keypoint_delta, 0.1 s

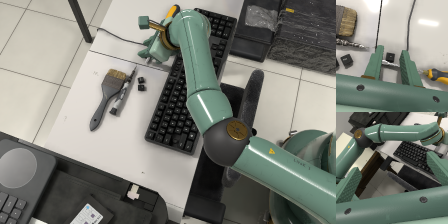R 263 458 472, -69 52 -51, -48 21 86, 110. L -78 804 518, -57 78 25, 38 -2 92, 28. Camera 851, -2 93 38, 100 2 0

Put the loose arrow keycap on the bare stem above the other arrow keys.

R500500500 L495511505501504492506503500
